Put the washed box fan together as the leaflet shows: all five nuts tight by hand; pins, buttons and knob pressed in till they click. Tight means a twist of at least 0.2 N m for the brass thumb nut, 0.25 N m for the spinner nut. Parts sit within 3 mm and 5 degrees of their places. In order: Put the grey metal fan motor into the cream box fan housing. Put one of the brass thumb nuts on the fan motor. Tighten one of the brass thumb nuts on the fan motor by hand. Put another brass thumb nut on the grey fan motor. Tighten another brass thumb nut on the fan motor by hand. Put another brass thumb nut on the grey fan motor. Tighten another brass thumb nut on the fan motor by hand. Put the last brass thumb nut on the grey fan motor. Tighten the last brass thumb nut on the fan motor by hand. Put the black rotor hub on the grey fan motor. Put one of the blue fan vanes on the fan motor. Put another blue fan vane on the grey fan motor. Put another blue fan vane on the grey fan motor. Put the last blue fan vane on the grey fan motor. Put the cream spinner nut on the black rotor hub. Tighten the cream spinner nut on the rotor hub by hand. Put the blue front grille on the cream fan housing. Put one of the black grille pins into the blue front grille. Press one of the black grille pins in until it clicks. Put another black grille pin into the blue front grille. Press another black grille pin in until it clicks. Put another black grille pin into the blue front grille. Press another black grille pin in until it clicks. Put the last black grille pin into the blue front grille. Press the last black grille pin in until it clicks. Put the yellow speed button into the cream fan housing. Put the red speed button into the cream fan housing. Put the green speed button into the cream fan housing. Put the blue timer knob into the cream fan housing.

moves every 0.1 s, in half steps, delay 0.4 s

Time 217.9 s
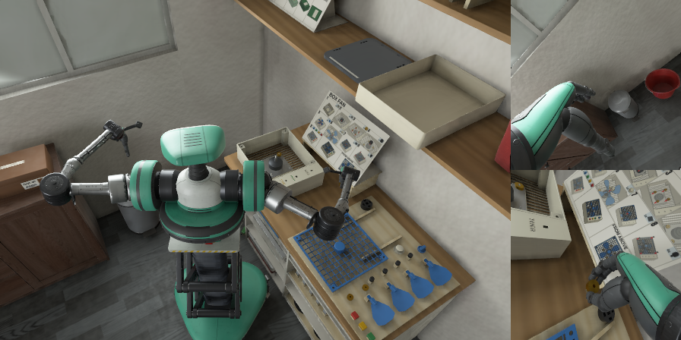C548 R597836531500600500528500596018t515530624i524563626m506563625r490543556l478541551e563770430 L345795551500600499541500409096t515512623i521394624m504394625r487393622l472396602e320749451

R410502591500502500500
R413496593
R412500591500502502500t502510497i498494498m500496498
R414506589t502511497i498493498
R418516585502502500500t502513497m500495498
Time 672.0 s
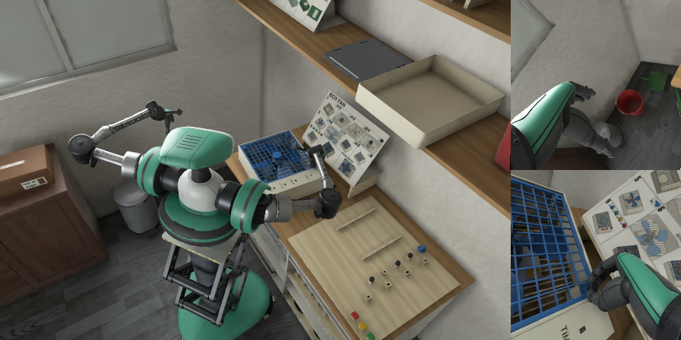C548 R572842566500600501537499593014t515530624i524559625m506560625r490543556l478542551e567782458 L392795583499600500499500400096t515512623i521394624m504394625r487393622l472396602e327750502

Rt500496500i500506500m500505500r500498504l500499501
Rt500498500i500505500l501498505
Rr500498507l500499504
Rr500500504l500499503
Rr500500503l500500502
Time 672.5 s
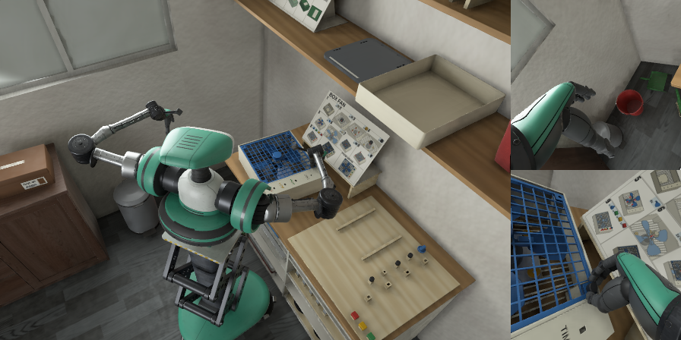C548 R572842566500600501537499593021t515527624i524563625m506564625r490543556l478542551e567782458 L392795583499600500499500400096t515512623i521394624m504394625r487393622l472396602e327750502

Rr500500502
R502488502498500500500r500500502l500500502
R502474504r500500502e503484506
R508476515l500500502
R517490526r500499501l501500501
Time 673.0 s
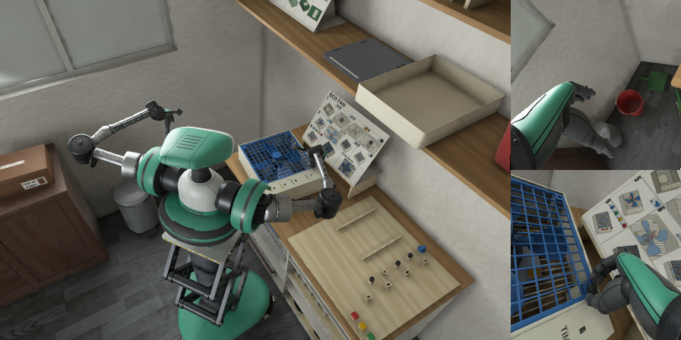C548 R572842566500600501537499593026t515526624i524567625m506567625r490541563l478540556e567782458 L392795583499600500499500400096t515512623i521394624m504394625r487393622l472396602e327750502

R515506524l501500501
R508514513
R502512504
hold
Rt500502500
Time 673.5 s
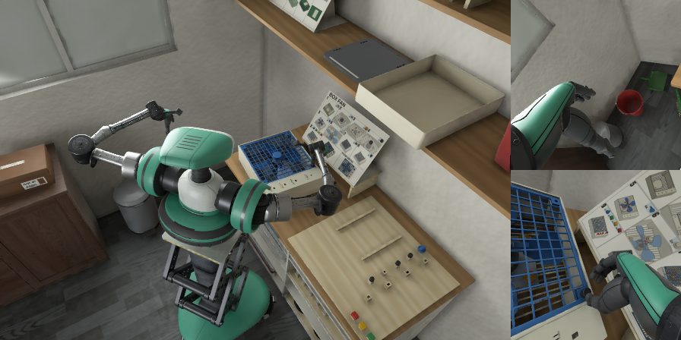C548 R575839570500600500537500593026t515526624i524567625m506567625r490540566l479539559e566781463 L392795583499600500499500400096t515512623i521394624m504394625r487393622l472396602e327750502

R500508500
hold
R502492496
R505468487t501503500
R513460460500504500500t501501500
R521474423500510500500t500499500i500501500m500501500
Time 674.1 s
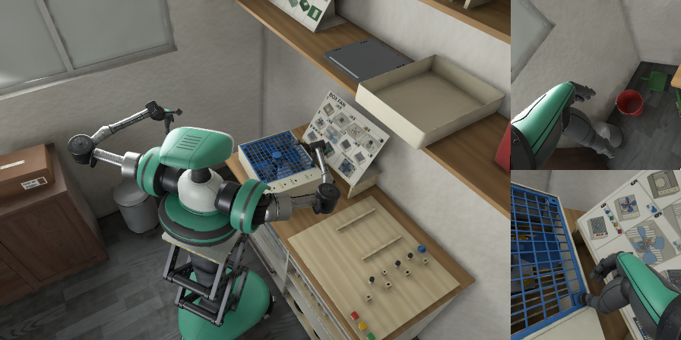C548 R575840570500600500537500593026t514525624i524567625m506567625r490540566l479539559e566781464 L392795583499600500499500400096t515512623i521394624m504394625r487393622l472396602e327750502

R530490396500514500500
R532496383500514500500
R534498379500514500500
R534500379498516500500
R534502381498516502500
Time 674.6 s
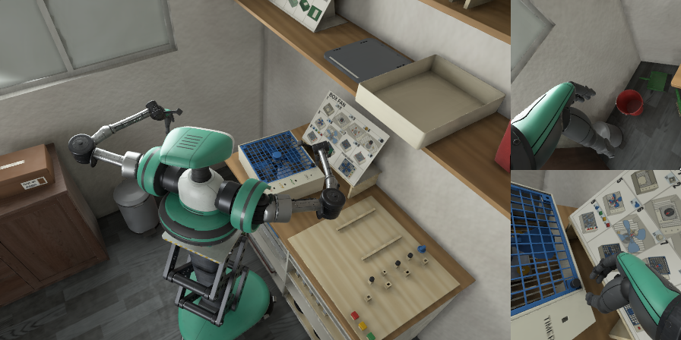C548 R580834556500600500543500591026t515526624i524568625m506568625r490540566l479539559e570777449 L392795583499600499499499400096t515512623i521394624m504394625r487393622l472396602e327750502

R534502381498514502500
R534500379498514500500
R534500379498516500500t500499500i500501500m500501500
R534502379498516502500e455458413
R534502379500516502500e450462421
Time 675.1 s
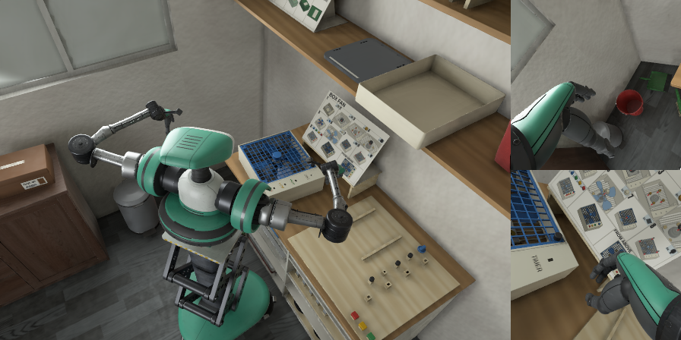C548 R589833524500600500555500584027t515526624i524568625m506568625r490540566l479539559e568769420 L392795583499600499499499400096t515512623i521394624m504394625r487393622l472396602e327750502

R534500381500514500500e447464430
R534500381498514500500e444462436
R534502381498516500500e443466444
R534500381498516500500e444468452
R534500381498514500500e447470460
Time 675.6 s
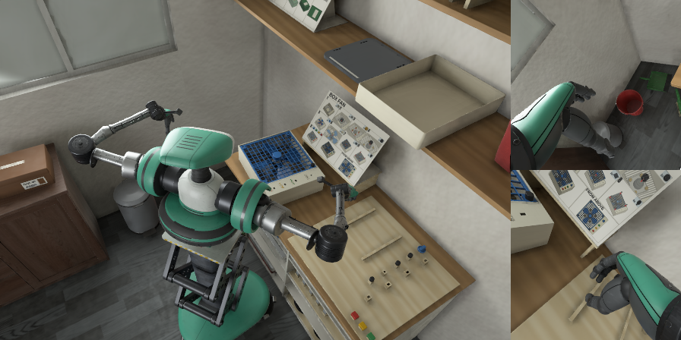C548 R599833489500600500567500574029t515525624i524569625m506569625r490540566l479539559e556758397 L392794583499600500499500400096t515512623i521394624m504394625r487393622l472396602e327749502

R534500381500514502500t500499500m500501500e450474466
R534500381500516502500e452480472
R534500381500516500500e457488475
R534500381498514500500e459500475
R536498381498514500500i500501500e463512474
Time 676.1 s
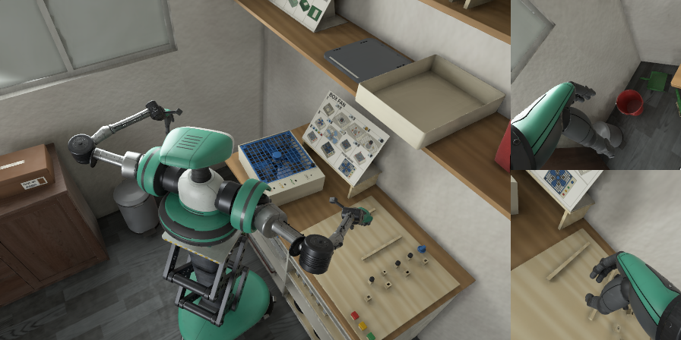C548 R609833456499600500577500564029t515525624i524569625m506569625r490540566l479539559e541749385 L392795583499600500499500400096t515512623i521394624m504394625r487393622l472396602e327749502

R533514387500514500500
R530532398500514500500
R523554425500510500500
R515572456500506498500
R508572479
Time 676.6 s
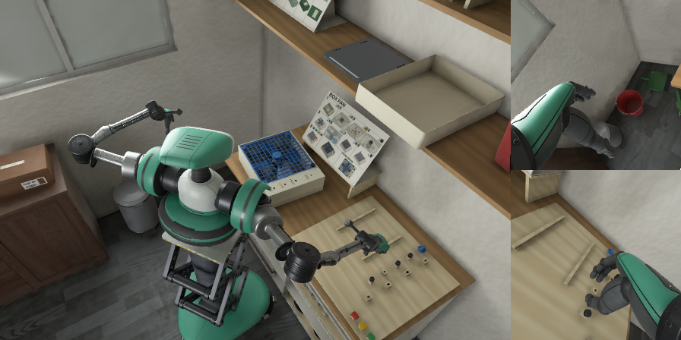C548 R618835425500600500585500553030t515524624i524570625m506570625r490540566l479539559e531751378 L392795583499600500499500400096t515512623i521394624m504394625r487393622l472396602e327749502

R503556494
R500532500498500500500
hold
hold
hold
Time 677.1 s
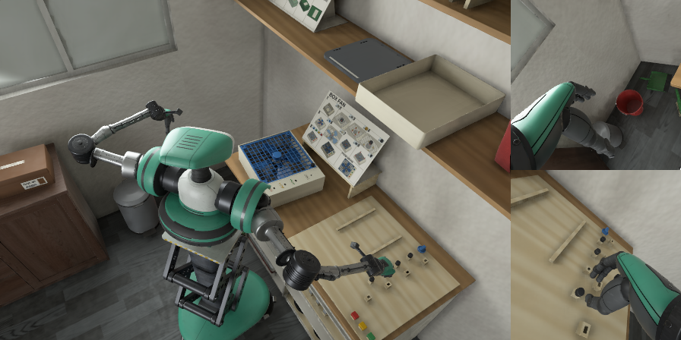C548 R620852416500600500587500549030t515524624i524570625m506570625r490540566l479539559e533760378 L392795583499600500499500400096t515512623i521394624m504394625r487393622l472396602e327749502

R496518500
R494538501502502500500
R496544500
R500538500
R500522500
